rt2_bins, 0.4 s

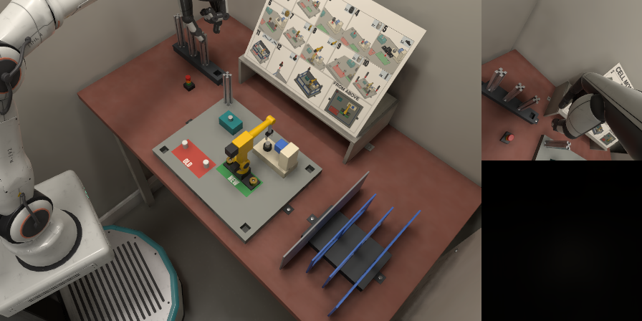R 691 237 204, 7 -22 -97, 98 18 3, 16, tips 22 40 177, 22 93 178, 9 61 103, -14 57 94, -31 56 84. Base. Camera 288 -578 956, 28 45 -85, 85 -53 0

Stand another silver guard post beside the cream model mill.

0 133 163 114 163 137 126 226 128 128 128 128 128 128 128 128 129 128 128 128 129 127 129 128 128 128
